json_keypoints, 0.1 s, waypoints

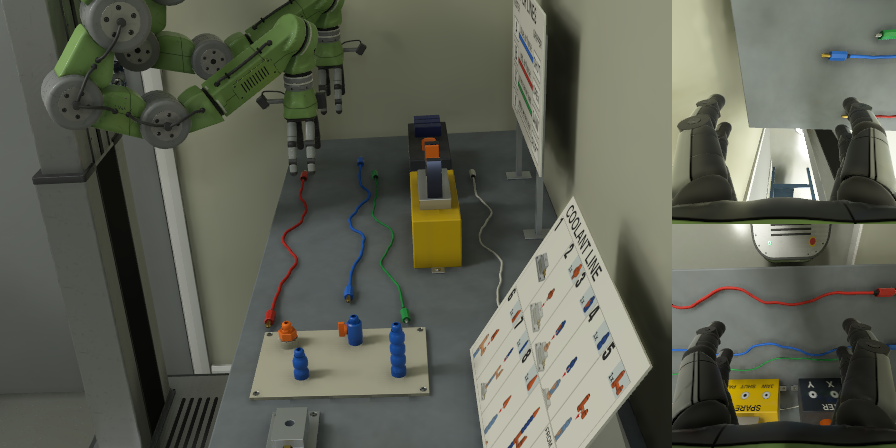R 384 -47 988, 0 0 -100, 0 100 0, 126, tips 18 -74 147, 18 74 147, -18 74 147, -18 -74 147. L 419 331 988, 0 0 -100, 0 -100 0, 126, tips 18 74 147, 18 -74 147, -18 -74 147, -18 74 147. Base. Camera 593 -1754 1649, -8 90 -43, 100 6 -8
{"right": {"points": [383.9, -46.7, 1108.1, 383.9, -119.8, 988.2, 383.8, 26.3, 988.1], "thumb": [18.4, -73.8, 146.7], "index": [18.4, 73.6, 146.7], "middle": [-18.4, 73.6, 146.7], "ring": [-18.4, -73.6, 146.7]}, "left": {"points": [419.3, 330.6, 1108.1, 419.3, 257.5, 988.1, 419.4, 403.6, 988.1], "thumb": [18.4, 74.0, 146.6], "index": [18.4, -74.1, 146.5], "middle": [-18.4, -74.1, 146.5], "ring": [-18.4, 74.1, 146.5]}, "base": [0.0, 0.0, 0.000]}

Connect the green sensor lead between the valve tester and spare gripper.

{"right": {"points": [385.7, -45.9, 1108.7, 385.5, -119.0, 988.7, 385.5, 27.1, 988.6]}, "left": {"points": [421.1, 331.4, 1108.0, 420.9, 258.3, 988.1, 421.0, 404.4, 988.0]}}
